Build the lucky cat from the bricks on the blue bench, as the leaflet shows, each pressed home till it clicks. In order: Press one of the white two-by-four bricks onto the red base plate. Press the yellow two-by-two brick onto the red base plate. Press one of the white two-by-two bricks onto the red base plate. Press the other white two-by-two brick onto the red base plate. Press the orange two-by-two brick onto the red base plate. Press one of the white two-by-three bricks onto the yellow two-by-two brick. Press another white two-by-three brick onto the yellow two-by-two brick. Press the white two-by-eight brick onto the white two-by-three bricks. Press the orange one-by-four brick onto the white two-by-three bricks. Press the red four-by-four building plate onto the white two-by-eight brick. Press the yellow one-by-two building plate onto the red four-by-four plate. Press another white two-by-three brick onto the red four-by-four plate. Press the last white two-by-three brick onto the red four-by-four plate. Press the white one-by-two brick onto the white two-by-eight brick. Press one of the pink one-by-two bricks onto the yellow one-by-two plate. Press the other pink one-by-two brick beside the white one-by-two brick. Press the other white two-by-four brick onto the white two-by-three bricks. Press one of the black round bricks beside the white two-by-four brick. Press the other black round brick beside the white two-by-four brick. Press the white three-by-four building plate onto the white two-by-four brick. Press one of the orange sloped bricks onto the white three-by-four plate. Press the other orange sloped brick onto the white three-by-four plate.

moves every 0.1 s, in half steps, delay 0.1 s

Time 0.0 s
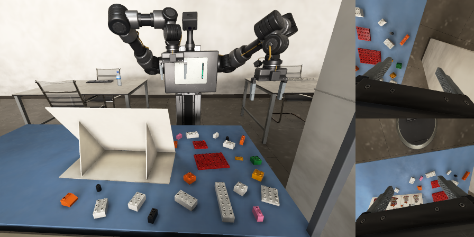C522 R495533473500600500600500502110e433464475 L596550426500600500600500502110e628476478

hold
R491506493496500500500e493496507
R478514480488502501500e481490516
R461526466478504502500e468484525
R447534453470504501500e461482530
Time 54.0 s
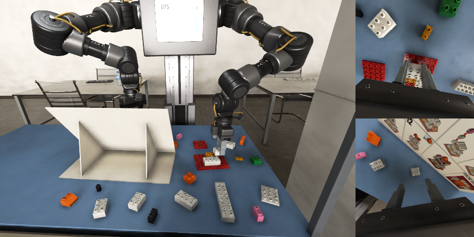C522 R450576430500600500430501428052e403484397 L544598398500600500508500400030e599501405

L500510500
L500512500
L500512500
L500510500
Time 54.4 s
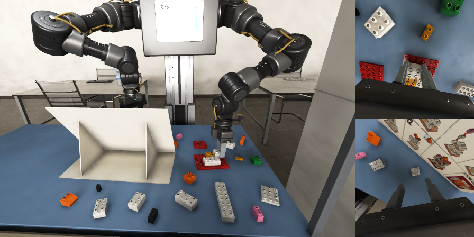C522 R450576430500600500430501428052e403484397 L544601398500600500508500400030e598503405

L500506500
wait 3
L500500500
L498502500
L498504500502500498500
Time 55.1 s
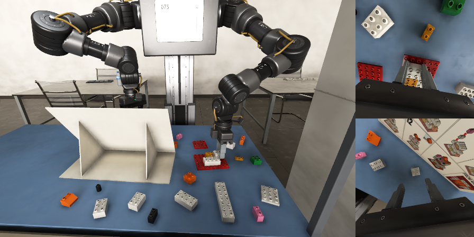C522 R450576430500600500430501428052e403484397 L544602398500600500508500400030e598504406

L498506500
hold
hold
hold
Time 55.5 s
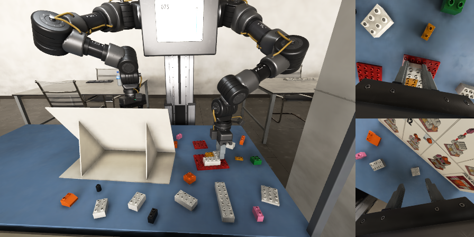C522 R450576430500600500430500428052e403484397 L544602398500600500508500400030e597504405

L500506500
L500512500
L500514500
L500516502
hold
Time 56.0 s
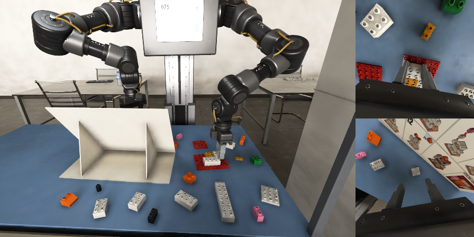C522 R450576430500600500430500428052e403484397 L544602398500600500508500400030e597504406

L500518502
hold
L502510500500500500500
hold
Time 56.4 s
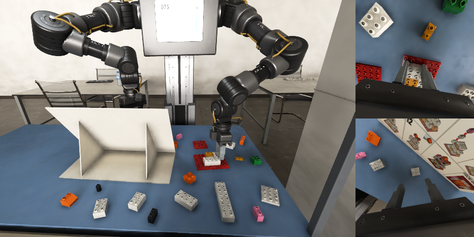C522 R450576430500600500430500428052e403484397 L544603398501600500508500400030e597505406

hold
L500502498
hold
hold
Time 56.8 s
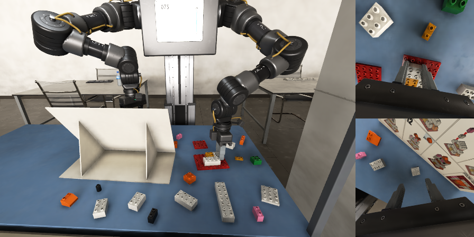C522 R450576430500600500430500428052e403484397 L544603398500600500508500400030e596505406

hold
hold
L500500500
hold
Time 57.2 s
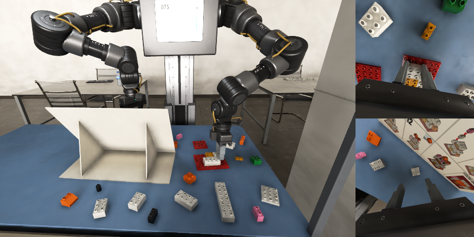C522 R450576430500600500430500428052e403484397 L544603398500600500508500400030e596505406

hold
hold
L500500500500500500516
hold
hold
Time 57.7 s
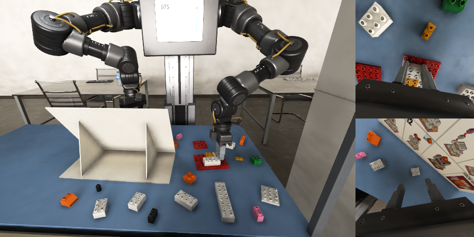C522 R450576430500600500430501428052e403484397 L544603398501600500508500400031e596505406

hold
hold
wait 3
R498508500500500500494 L502484502
R496514502 L504464502
